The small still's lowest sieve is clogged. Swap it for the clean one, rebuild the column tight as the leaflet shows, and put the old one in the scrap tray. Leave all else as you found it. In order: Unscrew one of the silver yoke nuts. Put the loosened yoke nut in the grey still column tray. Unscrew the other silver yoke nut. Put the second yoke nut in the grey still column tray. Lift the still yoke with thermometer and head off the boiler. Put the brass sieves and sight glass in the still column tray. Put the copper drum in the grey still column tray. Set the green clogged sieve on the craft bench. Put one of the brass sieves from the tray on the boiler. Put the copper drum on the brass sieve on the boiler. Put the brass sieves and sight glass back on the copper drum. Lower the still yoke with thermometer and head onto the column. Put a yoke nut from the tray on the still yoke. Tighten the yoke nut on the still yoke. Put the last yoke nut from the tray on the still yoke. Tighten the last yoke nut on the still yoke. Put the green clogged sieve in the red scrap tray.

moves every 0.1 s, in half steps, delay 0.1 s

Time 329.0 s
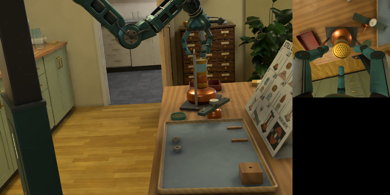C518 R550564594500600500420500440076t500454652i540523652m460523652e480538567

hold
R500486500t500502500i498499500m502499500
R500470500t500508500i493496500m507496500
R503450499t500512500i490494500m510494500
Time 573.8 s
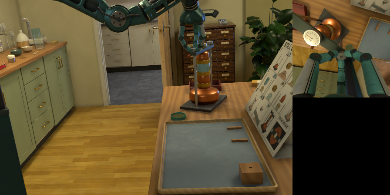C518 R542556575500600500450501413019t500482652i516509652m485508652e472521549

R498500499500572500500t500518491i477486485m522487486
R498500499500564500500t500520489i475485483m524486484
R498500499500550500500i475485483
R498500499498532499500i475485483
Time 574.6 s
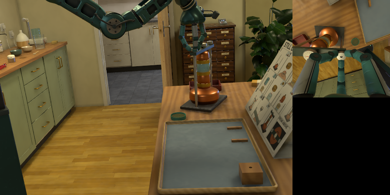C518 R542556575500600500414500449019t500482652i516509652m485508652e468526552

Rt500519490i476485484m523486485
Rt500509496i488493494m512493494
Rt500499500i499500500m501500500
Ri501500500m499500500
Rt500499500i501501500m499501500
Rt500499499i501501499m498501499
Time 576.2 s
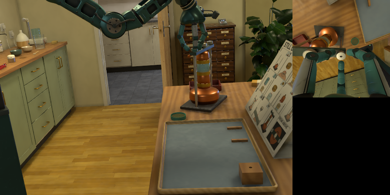C518 R542556575500600500418500442035t500474652i522513652m478513652e469525552

R501500498500434500500
R500498500500424500500
R500498500502420501500
R500500500502430501500
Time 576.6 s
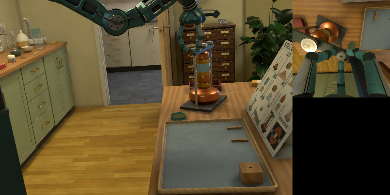C518 R542555575500600499458500409035t500474652i522513652m478513652e473520549

R500500500502446501500
R500500500500466500500
hold
hold
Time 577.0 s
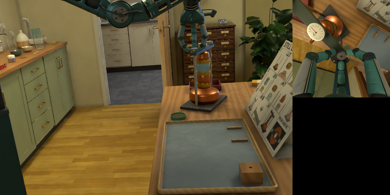C518 R542556575500600500484500401035t500474652i522513652m478513652e476516548

Rt500501500
Rt500505500i496498500m503498500
hold
Rt500505500i496498500
Rt500505500i496497500m503498500
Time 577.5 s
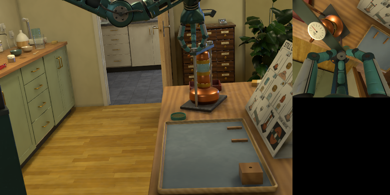C518 R542556575500600500484500401028t500478652i519511652m480511652e476516548

Rt500505500i496497500m503498501
Rt500500499i500500499m503498501
R500500500500506500500t500499499i500500499m504498500
R500500500500518500500m505497499
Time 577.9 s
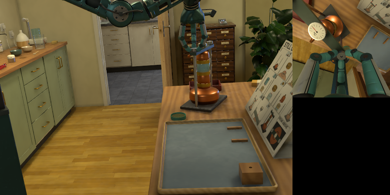C518 R542556575500600500482500402024t500479653i519511653m484509653e476516548

R499500502500534500500m501499500
R499500502500550500500t500509497i490494496m510494495
R499500502500558500500t500513495i484491492m516491491
R500500500500560500500t500511496i486492493m514492492
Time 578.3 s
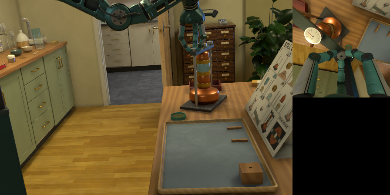C518 R542556575500600500452500412021t500481652i517510652m486508652e472521549

R500500500500560500500t500512494i484491491m516491490
R500500500499562497500t500514493i481489490m518490489
R501500498499554497500t500516492i478488487m519489488
R502500496500542500500t500518491i475486485m520489487
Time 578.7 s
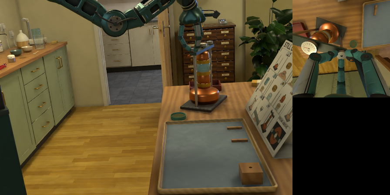C518 R541556575501600500421501439019t500481652i518510652m488507651e469525551

R501500498500526500500t500520489i473485482m522487485
R501500498500512500500i474485483
hold
hold
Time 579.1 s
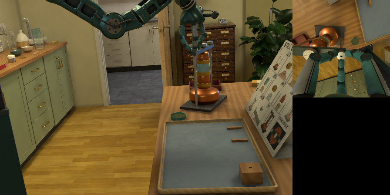C518 R542556575501600500414501448019t500481652i517510652m487508651e468526552

Rt500514493i482489489m517490490
Rt500504499i494497498m505497498
Rt500499500i501500500m499500500
Rt500499500
Rt500498499i502501499m499501499
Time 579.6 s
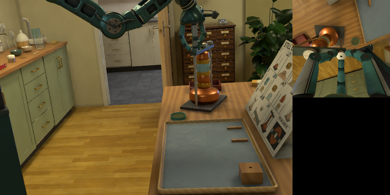C518 R542555575501600500414501449023t500479652i518511652m485509652e468526552

Rt500498499m499501499
Rt500494500i505503500m493504500
Rm491505501
Rm493504501
hold
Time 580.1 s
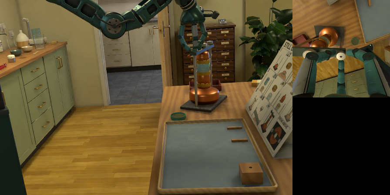C518 R542556575501600500414500449035t500473652i522513652m478513652e468526552

R499498502
R499496502
R499492502
hold
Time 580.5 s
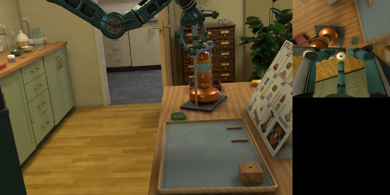C518 R542555575501600500414501449038t500473652i523513652m476514652e468525552

hold
hold
R500490500t500496500i504502500m497502500
R498476499t500490500i509505500m492505500
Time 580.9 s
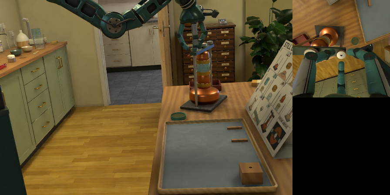C518 R541554575500600500414500449039t500472652i524514652m476514652e468525552

R495462496t500486500i513507500m488507500
R488460488t500486500i513507500m487507500
R469468471
R450484456
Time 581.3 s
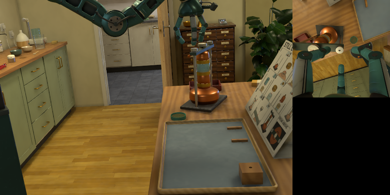C518 R538547572501600500414501449070t500456652i537522652m463522652e469525551

R437494445
R431498443499500502500
R434506446
R442516454
